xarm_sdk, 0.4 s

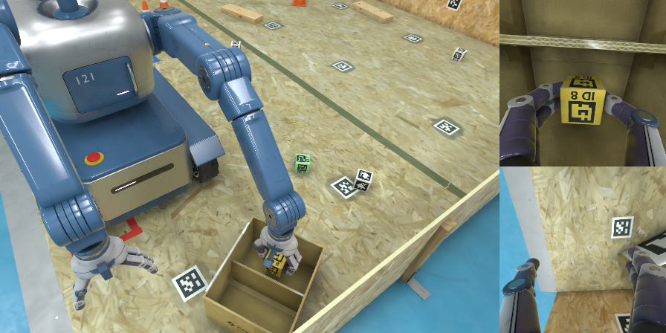R 558 -161 230, 0 0 -100, 0 100 0, 126, tips 0 -75 146, 12 74 147, -12 74 147. L 650 195 83, -1 0 -100, -88 -47 1, 45, tips 0 31 145, 12 -32 146, -12 -32 146. Camera 946 -107 881, -56 40 -72, 57 82 1
right.set_servo_cartesian([558.4, -160.5, 230.3, -179.9, 0.0, 179.8])
right.set_gripper_position(850)
right.move_thumb(0.0, -74.9, 145.6)
right.move_index(11.5, 73.6, 146.7)
right.move_middle(-11.5, 73.6, 146.7)
left.set_servo_cartesian([649.9, 194.8, 83.5, 179.6, 0.1, -61.9])
left.set_gripper_position(307)
left.move_thumb(0.0, 31.0, 144.6)
left.move_index(11.5, -31.6, 146.3)
left.move_middle(-11.5, -31.7, 146.4)

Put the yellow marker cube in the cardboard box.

right.set_servo_cartesian([558.4, -160.5, 230.5, -179.9, 0.0, 179.8])
left.set_servo_cartesian([651.6, 195.1, 60.1, 179.7, 0.0, -61.8])
left.set_gripper_position(206)
left.move_thumb(0.0, 0.5, 132.8)
left.move_index(11.5, -4.6, 138.3)
left.move_middle(-11.5, -5.2, 138.4)
